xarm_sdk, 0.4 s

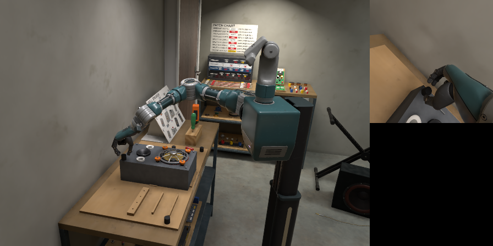R 637 -197 163, 2 -5 -100, 99 -11 3, 32, tips 15 23 124, 24 70 126, 7 70 126, -10 40 65, -22 40 59. Base. Camera 469 1100 836, -9 -92 -37, -100 8 2
arm.set_servo_cartesian([636.9, -196.7, 162.8, 178.4, 2.5, 83.4])
arm.set_gripper_position(282)
arm.move_thumb(14.9, 23.5, 124.4)
arm.move_index(23.9, 70.1, 125.7)
arm.move_middle(6.5, 70.5, 125.5)
arm.move_ring(-9.8, 40.3, 65.3)
arm.move_little(-21.7, 39.5, 58.9)
base.move(0.0, 0.0, 0.0)

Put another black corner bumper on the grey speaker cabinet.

arm.set_servo_cartesian([601.2, -137.6, 176.5, 179.0, -0.9, 90.5])
arm.set_gripper_position(355)
arm.move_thumb(15.0, 19.2, 124.4)
arm.move_index(23.8, 74.3, 126.0)
arm.move_middle(6.5, 74.8, 125.5)
arm.move_ring(-9.9, 40.9, 65.2)
arm.move_little(-21.5, 39.5, 59.0)
base.move(0.0, 0.1, 0.0)
